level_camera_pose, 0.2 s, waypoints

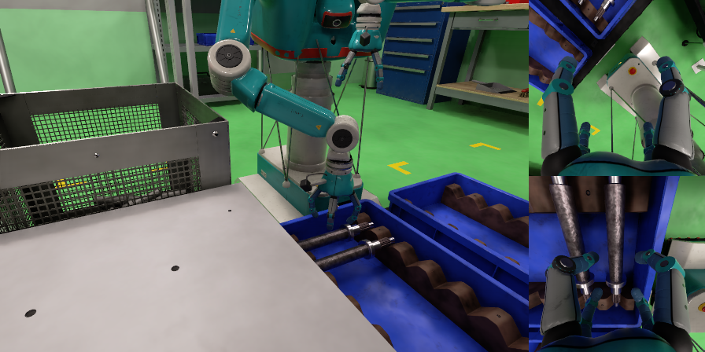R 172 422 626, 0 100 -1, 32 0 95, 68, tips 0 -41 123, 41 0 123, 0 41 123, -41 0 123. L 262 134 855, 0 100 0, -90 0 -44, 126, tips 0 73 123, 73 0 123, 0 -73 123, -73 0 123. Camera 745, 0 45 89, 100 -1 0
R543606407500600499532500595068t500500500i500500500m500500500r500500500 L565533464500600500410500456126t500500500i500500500m500500500r500500500

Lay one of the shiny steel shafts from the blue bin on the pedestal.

R543606407500600500532500595069 L565534464500600500410500456126
